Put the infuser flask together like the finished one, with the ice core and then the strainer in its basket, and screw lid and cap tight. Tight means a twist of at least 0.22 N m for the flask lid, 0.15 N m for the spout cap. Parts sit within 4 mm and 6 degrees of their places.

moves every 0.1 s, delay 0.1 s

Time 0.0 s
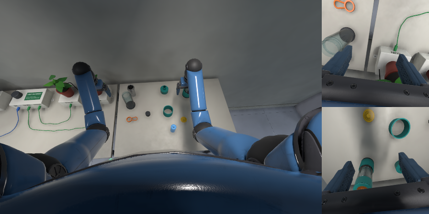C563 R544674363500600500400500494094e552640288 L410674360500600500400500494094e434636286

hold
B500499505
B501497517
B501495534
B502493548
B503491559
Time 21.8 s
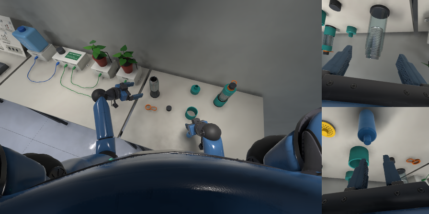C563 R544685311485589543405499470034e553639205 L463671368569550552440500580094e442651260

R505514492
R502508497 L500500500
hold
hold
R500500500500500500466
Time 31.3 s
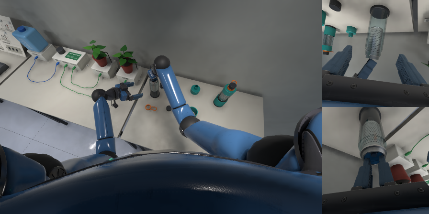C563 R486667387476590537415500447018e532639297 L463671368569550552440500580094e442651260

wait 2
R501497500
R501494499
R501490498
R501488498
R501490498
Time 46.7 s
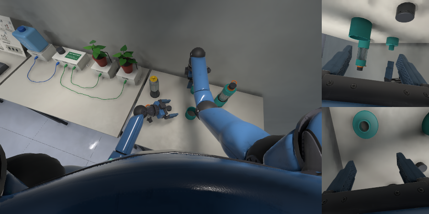C563 R550685392500600499496499400086e552631312 L523688342579550536459500591094e447653247

R523516502501489500500 L538513490
R523518502501490500500 L537514492500502500500
R520521501500494500500 L534515499
R516521501 L530516505500501500500
R511517501 L522513507
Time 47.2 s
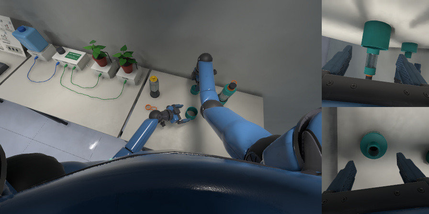C563 R562695393500600499512499401086e557630314 L543696339580550533462500592094e453652256

R508511501 L513508505
R503505500 L505503503
hold
hold
hold
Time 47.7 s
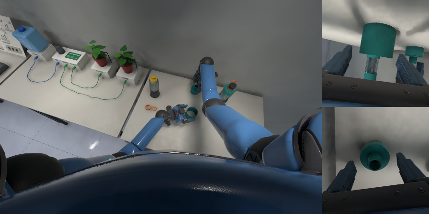C563 R564699393500600499512499401086e558630314 L548699341580550533462500593094e455651258

hold
hold
R501502500 L501501501
R501505500 L503502501
R501510501 L505504502
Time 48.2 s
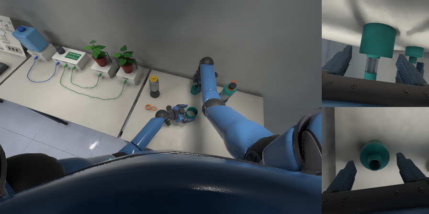C563 R565700393500600499512499401086e558629314 L548699341580550533462500593094e456651259

R501513501 L507506503
R501515501 L508507504
R501514501 L508506505
R500511500 L506505503
R500507500 L504503501
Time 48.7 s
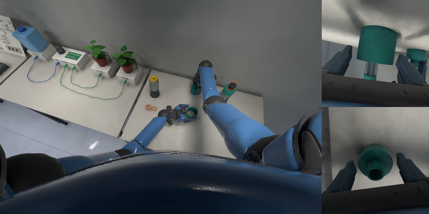C563 R565708394500600499512499401086e558627317 L552702343580550533462500593094e459650263

hold
L500500500
hold
hold
R500500500500499500460 L500500500500500500460
R500500499500499500460 L500500500500500500460
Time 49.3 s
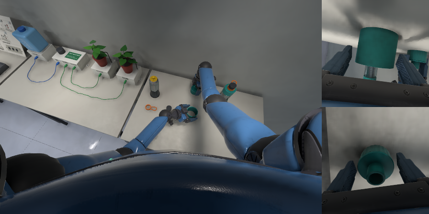C563 R565709394500600499512499401086e559626318 L553703343580550533462500593094e460650264

R499500499500500500460 L500499500500500500460
hold
L499500500500500500460
R500499500500500500460 L499500500500500500460
R500499500500500500490 L500500500500500500490
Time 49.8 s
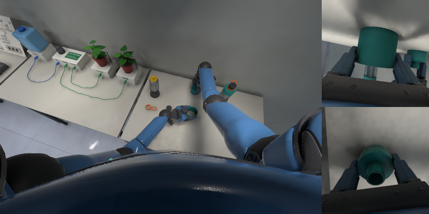C563 R565709393500600499513499401068e558627317 L553703344580550533462500593074e460650264

R500499500500500500490 L500500500500500500490
R500500500500500500490 L500500500500500500490
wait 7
L498495499
L495488499
L491476501
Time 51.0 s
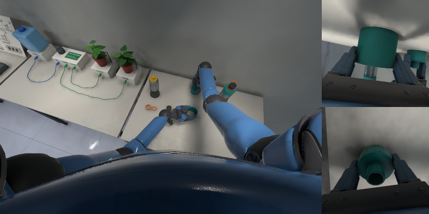C563 R565709394500600499513499401068e558626318 L552702343580550533462500593073e458650262

L487468502
L483467505
L480468510500499500500
L478469513
L477470515500499499500
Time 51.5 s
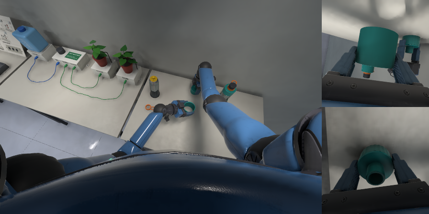C563 R565709394500600499513499401068e558626318 L543685346580550533461500592073e454651259

L476470515
L476470514500499500500
L476470514
L476471514501499500500
L476470514501498500500
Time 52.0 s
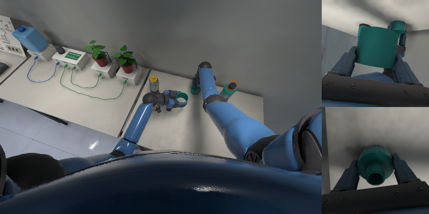C563 R565709393500600499513499401068e558626317 L530669354579550535460500592073e452651261

L476470514
L476470515500499500500
L476472516
L475478519500499500500
L473485523500498500500
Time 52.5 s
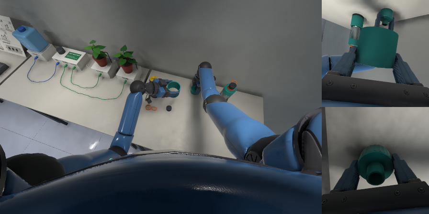C563 R565709393500600499513499401068e558626318 L516653362579550537458500591073e451649269

L472491526500498500500
L471495529500498500500
L470497529500498500500
L470498528500498500500
L471499526
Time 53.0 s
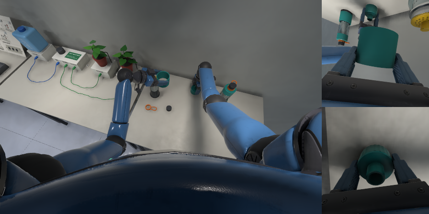C563 R565709393500600499513499401068e558626317 L500650377577550539455500589073e448646280

L473500524
L480500518
L487500511
L494500505
L498500501
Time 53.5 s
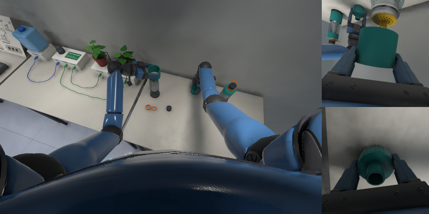C563 R565709393500600499513499401068e559626317 L489650387577550540454500589073e445642287

hold
hold
L500502499
L500505500
L500510500
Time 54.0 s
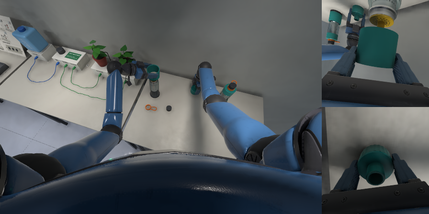C563 R565709393500600499513499401068e558626318 L489651387577550540454500589073e445643287

L500514499
L500516499
L499516500
L499517499
L499516499
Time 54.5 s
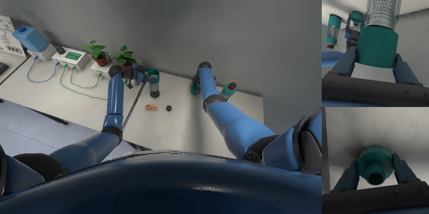C563 R565709393500600499513499401068e558626317 L489660387577550540454500589073e445643285

L500511500
L500506500
L500503499
L500501499
hold
